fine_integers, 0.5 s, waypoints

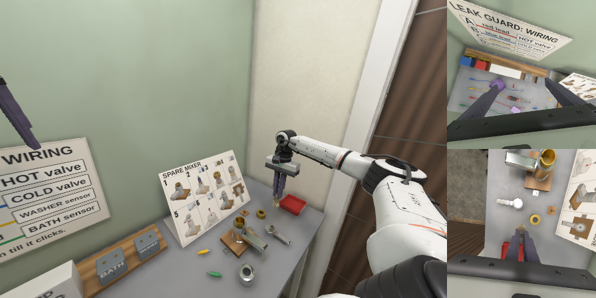R 359 -636 143, 0 1 -100, 100 -5 0, 10. L 567 63 459, 31 -8 -95, 33 -93 19, 128. Base. Camera 136 -66 555, 66 -67 -33, -71 -70 0
35909,-63571,14285,-22704,-21611,-130,1037,56730,6340,45900,29223,5402,4371,12800,0,0,0

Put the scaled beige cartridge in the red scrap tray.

33412,-73914,10836,-22897,-21534,-16,0,56702,6343,45916,29206,5391,4390,12800,-32,-2,-5
